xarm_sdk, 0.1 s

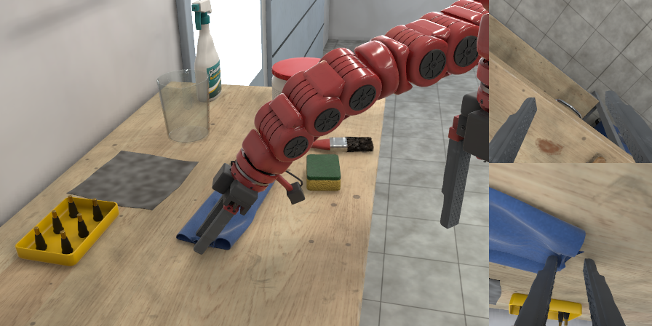R 837 -307 21, 49 -30 -82, 51 86 -1, 30. L 706 97 221, 0 0 -100, 0 100 0, 80. Camera 1096 342 529, -41 -78 -47, -87 49 -4
right.set_servo_cartesian([837.4, -307.1, 20.5, -179.5, 35.1, 149.8])
right.set_gripper_position(319)
left.set_servo_cartesian([706.5, 96.7, 221.1, -180.0, -0.2, 180.0])
left.set_gripper_position(850)

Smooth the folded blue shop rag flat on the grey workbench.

right.set_servo_cartesian([837.0, -303.8, 37.4, -179.7, 34.0, 153.2])
left.set_servo_cartesian([706.5, 96.5, 221.4, -180.0, -0.1, 179.9])
